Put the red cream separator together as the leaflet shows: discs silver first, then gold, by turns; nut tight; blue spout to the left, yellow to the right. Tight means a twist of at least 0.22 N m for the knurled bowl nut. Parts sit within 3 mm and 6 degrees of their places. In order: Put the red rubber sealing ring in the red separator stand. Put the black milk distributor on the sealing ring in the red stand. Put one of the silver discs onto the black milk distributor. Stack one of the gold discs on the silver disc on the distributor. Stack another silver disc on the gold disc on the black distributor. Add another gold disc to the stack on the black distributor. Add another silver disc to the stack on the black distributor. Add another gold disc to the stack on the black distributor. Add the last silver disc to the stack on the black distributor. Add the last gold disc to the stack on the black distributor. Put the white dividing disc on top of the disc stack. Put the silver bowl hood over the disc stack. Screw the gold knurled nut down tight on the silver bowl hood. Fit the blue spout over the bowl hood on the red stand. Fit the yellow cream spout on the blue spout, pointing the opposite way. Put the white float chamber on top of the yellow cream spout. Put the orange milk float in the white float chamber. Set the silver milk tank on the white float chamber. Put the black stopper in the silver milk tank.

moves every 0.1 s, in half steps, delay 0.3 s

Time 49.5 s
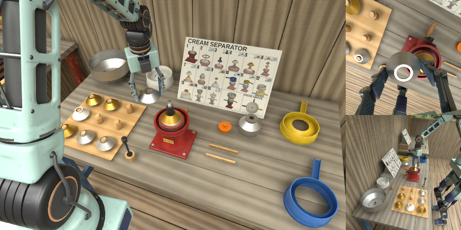C547 R471639409500600500595500530078e449514344

R522544497
R508542498
R502526498
hold
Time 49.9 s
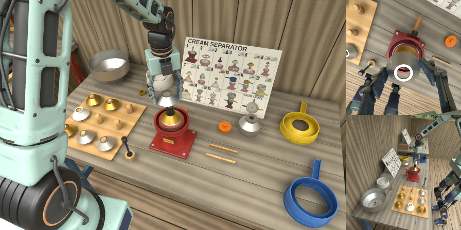C547 R485641405499600500595501530078e456516343

hold
hold
R500514500
R500528498500502502500
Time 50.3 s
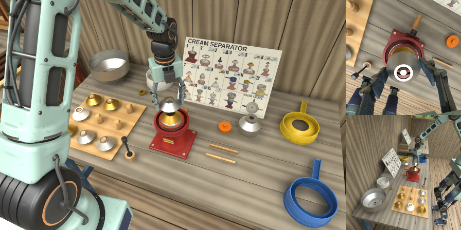C547 R486647405500600500595500530078e457518346

R502530498
R502526498
R498524500
R498522500
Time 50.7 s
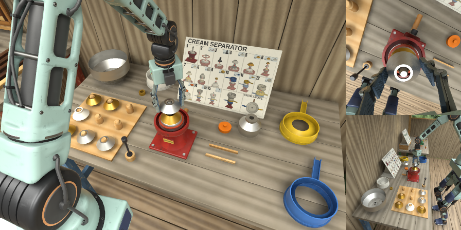C547 R486650404499600500596501530078e458519347

R498520500
R498522500
R500522500
R500520500
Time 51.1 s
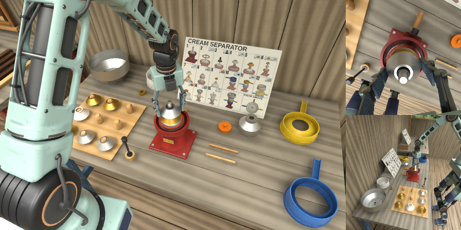C547 R486655404499600500596501529078e460522350

R500516500
R500514500
hold
hold
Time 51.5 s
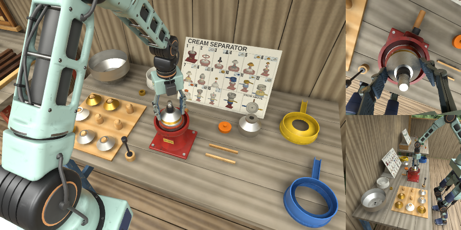C547 R486660404499600500596501529078e461524352

hold
R502500500500500500514
R502500500500500500513
R500500500
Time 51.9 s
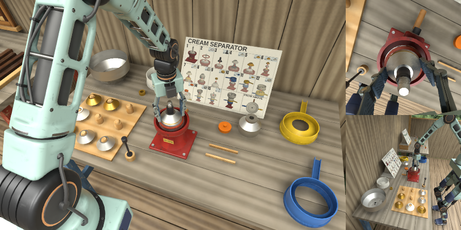C547 R486662404499600500596501529078e461525353

hold
R500488500
R502468500
R498448502
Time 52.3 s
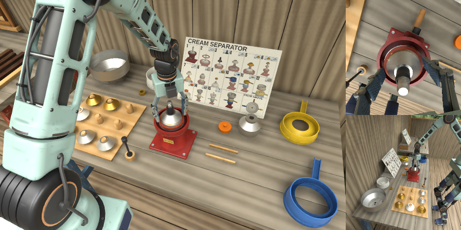C547 R486662404499600500596501529092e461525353

R488434511
R472446523
R454476533
R438506545
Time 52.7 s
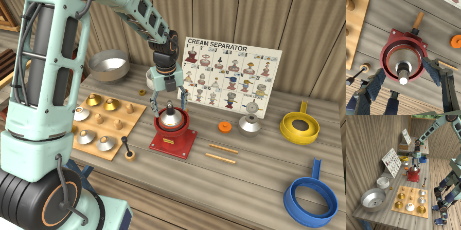C547 R486653405499600500596501529092e460521350

R422524556
R414536562500500500505
R416540564e454540551
R416540564e454544549
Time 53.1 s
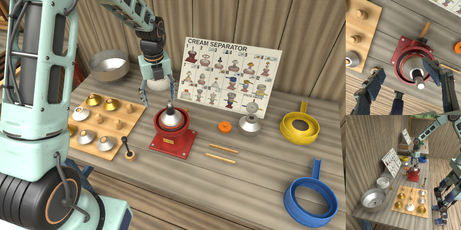C547 R475649413499600500596501529092e454520350

R414538562502500500497
R413538559
R414540556
R416542554
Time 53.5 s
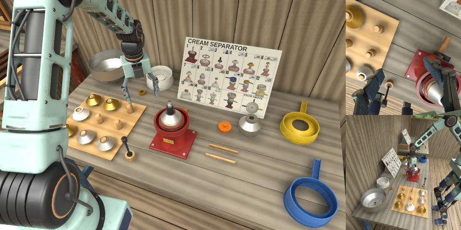C547 R456658427499600499596501529097e445529361

R414542554
R418540555
R419540557
R422540556
